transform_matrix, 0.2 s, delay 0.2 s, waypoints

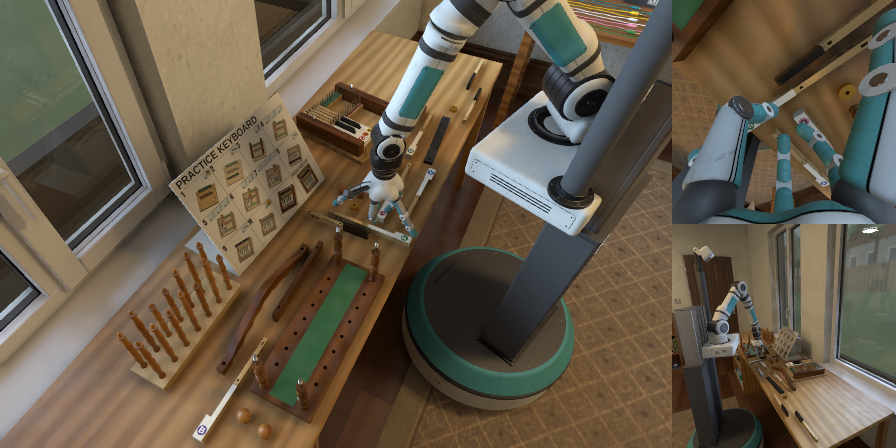R 311 327 83, 0 0 -100, 30 -95 0, 32, tips 0 -24 147, 113 -37 129, 14 19 147, -15 20 146, -111 -36 131. Base. Camera -171 982 1017, 44 -45 -77, -71 -71 0
matrix: 0.954 0.301 0.004 0.311 0.301 -0.954 -0.004 0.327 0.003 0.005 -1.000 0.083; gripper: 0.032; thumb: 0.000 -0.024 0.147; index: 0.113 -0.037 0.129; middle: 0.014 0.019 0.147; ring: -0.015 0.020 0.146; little: -0.111 -0.036 0.131
base: 0.000 0.000 0.000

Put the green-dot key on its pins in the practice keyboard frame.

matrix: 0.954 0.299 0.000 0.309 0.299 -0.954 -0.002 0.330 -0.001 0.002 -1.000 0.061; little: -0.114 -0.037 0.128
